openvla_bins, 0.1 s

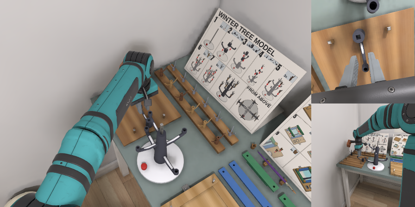R -46 19 1041, 3 63 78, -86 42 -30, 21. Base. Camera 925, 0 -58 -81

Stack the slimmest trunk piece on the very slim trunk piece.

128 131 133 128 128 128 48 128 128 128
